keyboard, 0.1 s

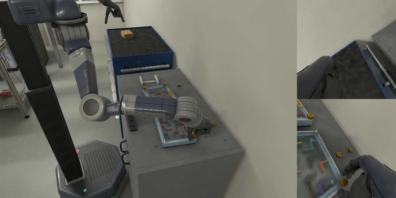R 191 594 544, -1 100 -1, 75 1 66, 31, tips 15 24 124, 24 69 125, 7 69 126, -10 40 66, -21 40 59. L -221 341 1308, 0 100 0, -94 0 -33, 71, tips 15 12 123, 15 -104 124, 6 -44 74, -10 -41 66, -21 -39 60. Base. Camera 643, 0 60 80, 100 0 0

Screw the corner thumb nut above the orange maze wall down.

R> d1 q9 x1 L> x1
